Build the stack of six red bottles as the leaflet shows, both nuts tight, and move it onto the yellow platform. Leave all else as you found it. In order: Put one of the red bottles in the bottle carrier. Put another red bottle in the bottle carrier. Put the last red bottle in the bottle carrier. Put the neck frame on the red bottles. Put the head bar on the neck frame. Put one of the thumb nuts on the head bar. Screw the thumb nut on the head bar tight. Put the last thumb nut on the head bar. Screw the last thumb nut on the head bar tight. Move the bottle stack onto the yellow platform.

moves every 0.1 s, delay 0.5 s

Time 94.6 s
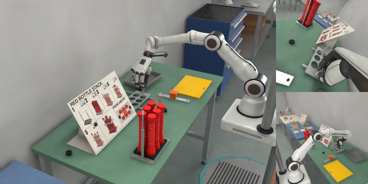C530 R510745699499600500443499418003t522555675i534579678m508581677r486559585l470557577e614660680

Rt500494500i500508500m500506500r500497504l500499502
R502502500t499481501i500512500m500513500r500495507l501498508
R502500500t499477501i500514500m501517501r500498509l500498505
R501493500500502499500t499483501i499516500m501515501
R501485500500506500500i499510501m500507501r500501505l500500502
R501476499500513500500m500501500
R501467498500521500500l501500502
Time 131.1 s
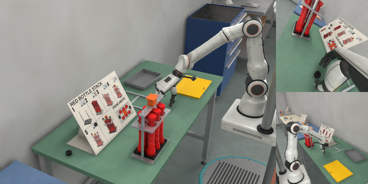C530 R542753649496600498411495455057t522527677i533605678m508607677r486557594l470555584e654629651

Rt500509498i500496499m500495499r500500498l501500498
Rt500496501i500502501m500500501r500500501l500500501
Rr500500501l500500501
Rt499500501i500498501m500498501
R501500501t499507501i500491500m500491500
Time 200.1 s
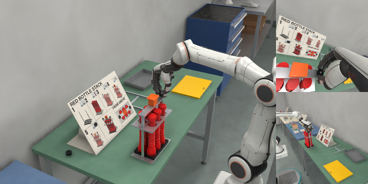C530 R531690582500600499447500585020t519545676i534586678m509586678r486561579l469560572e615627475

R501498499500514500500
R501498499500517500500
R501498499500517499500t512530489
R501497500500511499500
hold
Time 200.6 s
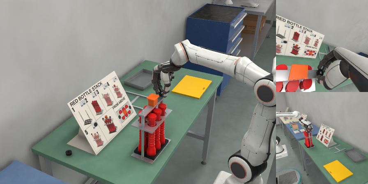C530 R531690582500600499452501588020t519545676i534586678m509586678r486561579l469560572e615627475

hold
R501497500500508500500
R500497500500515500500t514530490i496484495
R500497500500518499500
R500497499500518499500
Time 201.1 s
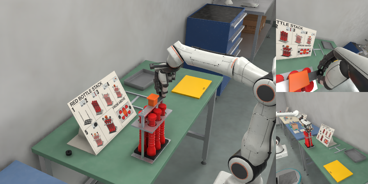C530 R531690582500600500476500597020t518545676i534586678m509586678r486561579l469560572e615627476

R500497499500512500500
Rt517531489i497486494
hold
hold
hold
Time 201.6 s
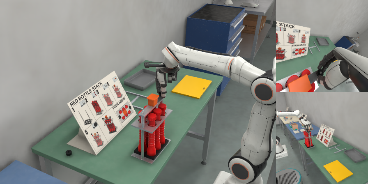C530 R531690582500600500495500600020t517544676i533586678m509586678r486561579l469560572e613627478

hold
Rt518531489
hold
hold
hold
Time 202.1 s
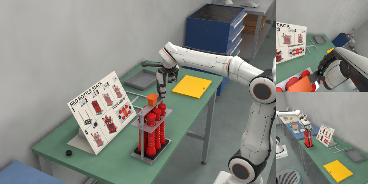C530 R531690582500600500501500600020t517544676i533586677m509586678r486561579l469560572e612627479

hold
Rt518531489i497485495
hold
hold
hold
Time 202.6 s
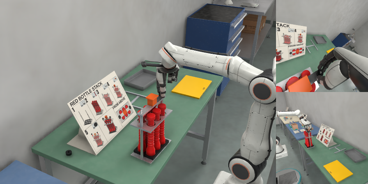C530 R531690582500600500501500600020t518544676i533586678m509586678r486561579l469560572e612627479

hold
hold
Rt518532488i497484494
hold
hold
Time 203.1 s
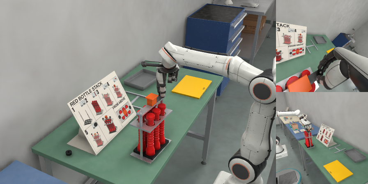C530 R531690582500600500501500600020t519544676i533586678m509586678r486561579l469560572e612627479

hold
hold
hold
hold
hold
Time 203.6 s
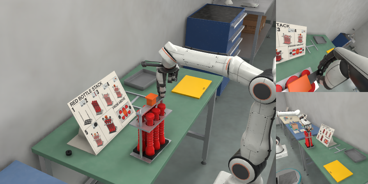C530 R531690582500600500501500600020t520544676i533587678m509586678r486561579l469560572e612627479

hold
hold
hold
hold
Rt513525492i498486496m499488495
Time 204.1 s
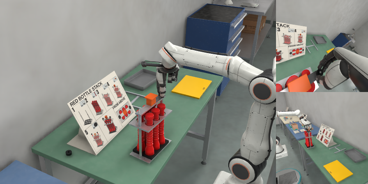C530 R531690582500600500501500600020t521544676i533587678m509585678r486561579l469560572e612627479

R500497500t505510497i499495498m499495498
R499490499t500499500i500501500m500501500
R494482499500500499500t500499500
R482471496500498499500t500499500i500502500m501502500
R469471491500496499500t500495500i500506500m500507500r500498503l500498503
R458477487500494499500t500490500i500511500m500512500r500499505l500498505
R453487484500493498500t500489500i500512500m500513500r500497510l501497508
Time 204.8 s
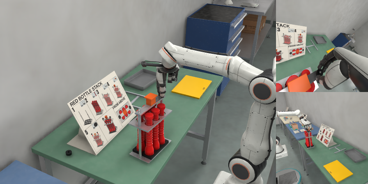C530 R531690582500600500502500600021t521544676i534587678m509585678r486561579l469560572e612627479

R451500480500493498500m500509500r500497509l501497508
R451511477500492499500r500499507l501499506
R454519476500491499500r500499505l500499504
R455524476500490499500r500500503
R456528478501490499500
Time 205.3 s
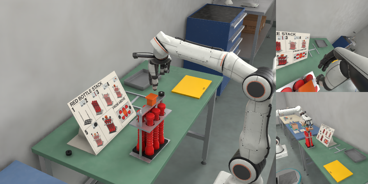C530 R521678580501600501498499600028t521541676i534591678m509590678r486560581l469559573e606627484

R457531478501490499500l500500501
R459531478501490500500
R460531477501490500500
R461530477501490500500
R461529477500490500500
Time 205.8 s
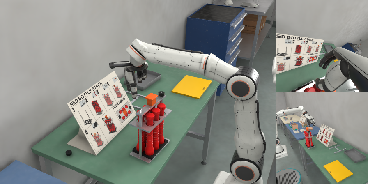C530 R493683567506600503481499598049t521531676i534602678m509601678r486557593l470555584e593629489

R460528478500490500500
R459529479501491500500
R459529479501491500500
R459529479501491500500
R459529481501491500500
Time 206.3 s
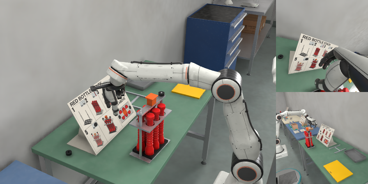C530 R469699556508599507464497593049t521531676i534602678m509602678r486557593l470555585e580633491

R459530483501492500500
R458531485501493501500
R457533488501494501500
R460534495501496501500
R464536503500498501500
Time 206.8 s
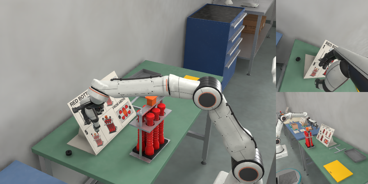C530 R447714544510599510448496585049t521531676i534602678m509602678r486557593l470555585e563641491

R470535513
R476534520500499502500
R485528521
R491523518
R496516512
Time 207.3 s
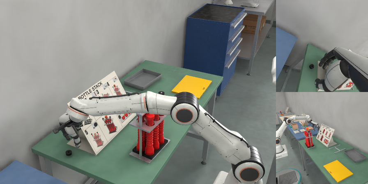C530 R423731537510599513439496579049t521531676i534602678m509602678r486557593l470555585e543658491

R499510507
R500504503
hold
hold
hold
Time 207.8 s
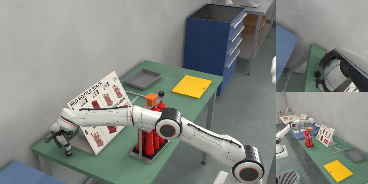C530 R412747545510599513438496578049t521531676i534602678m509602678r486557593l470555585e532677495

hold
hold
hold
R502500501
hold
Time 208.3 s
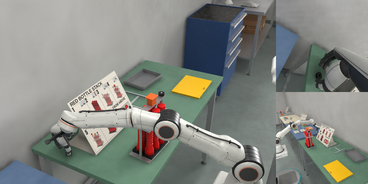C530 R411751547509599513438495578049t521531676i534602678m509602678r486557593l470555585e531679496

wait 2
R503504502
R504510505
R506514507
R507513506
R507510504
R505506503
R503502502
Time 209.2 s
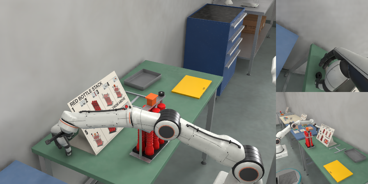C530 R411752548509599513438495578049t521531676i534602678m509602678r486557593l470555585e531678496

hold
hold
Rt500504500i500495500m500494500
Rt500510500i500489500m500489500
Rt500511500i500488500m500488500
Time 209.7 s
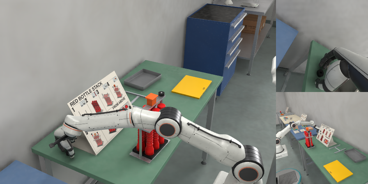C530 R413758550509599513438495578049t521531676i534602678m509602678r486557593l470555585e532677498

Rt500511500i500488500m500488500
Rt501510500i500495500m500495500
Rt501510500i500495500m500495500
Rt501504499i499497499m500497499
Rt502515495i498491497m499491496r500500497l500501497
Rt503526491i498486495m499486493r500500496l501501496
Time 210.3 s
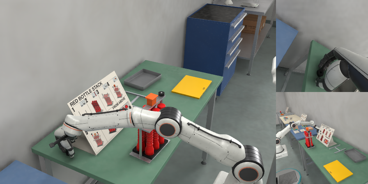C530 R413758550509599513438495578033t521538676i534592678m509592678r486557593l470555585e532677498

Rt504530489i498486495m499486493r500500496
Rt504530490i498485495m499485494r500500496l501501496
R501501501r500501496
R500498500r500501496l500501497
R498493499r500501496l500501497
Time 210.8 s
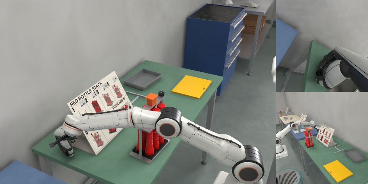C530 R413758550509599513438495578023t520542677i534587678m509587679r486557593l470555585e532677498

R496489497t503527491i497487496m500487494r500501496l500501497
R496486495t502520494i498490497m500490496r500501496l500501497
R497488495r500501496l500501497
R498491497r500501497
R499494499r500502498l499501498
